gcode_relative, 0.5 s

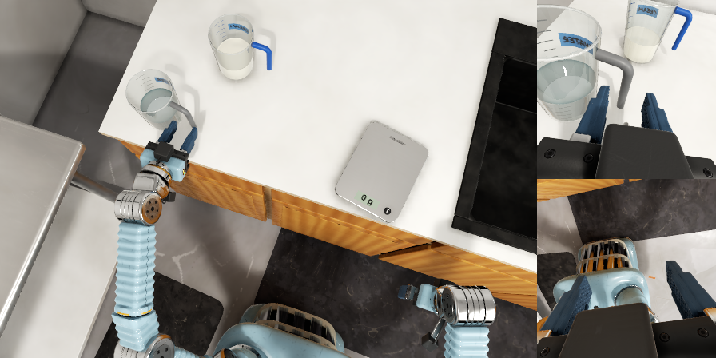R 424 -202 934, 0 0 -100, 0 -100 0, 94. L 613 455 1021, 93 0 -38, 0 -100 0, 42. Camera 358 150 1950, 22 8 -97, 31 -95 -1

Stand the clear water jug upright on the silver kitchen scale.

T2 G91 G1 X35.8 Y1.6 Z-14.4
